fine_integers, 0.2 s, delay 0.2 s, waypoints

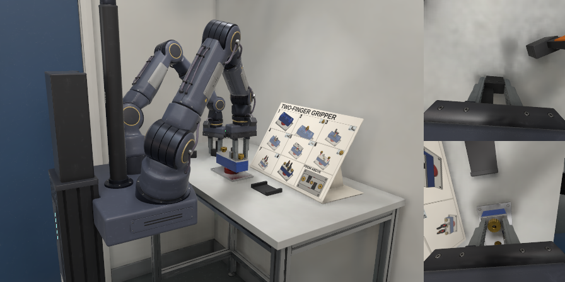R 437 2 942, 0 0 -100, -100 4 0, 32. L 506 307 871, 0 0 -100, -46 89 1, 36. Base. Camera -314 -1079 1326, 49 84 -24, 87 -50 0
43686,167,94236,-21718,22669,-41,3213,50638,30747,87110,7383,-30521,-77,3646,0,0,0

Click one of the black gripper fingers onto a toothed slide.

43698,153,94245,-29831,9861,-14,3213,50690,30722,88105,7296,-30579,39,2663,47,-18,1
